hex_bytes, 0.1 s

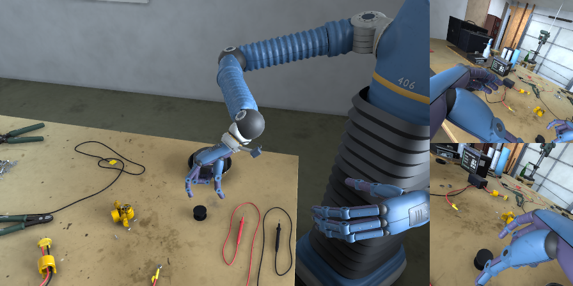R -25 670 644, -13 91 -39, -97 -20 -13, 50, tips 15 -4 142, 15 87 142, 7 34 80, -9 32 71. L 233 455 429, -70 40 60, 68 12 72, 116, tips 15 27 139, 23 -111 142, 6 -111 142, -11 -111 137. Camera 749, 0 60 80, 100 0 0

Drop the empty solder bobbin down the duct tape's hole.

7FE81483A8008008009478008008008027EB7FD800800800800800800800800800800800800000800800800800800800800800800800800800
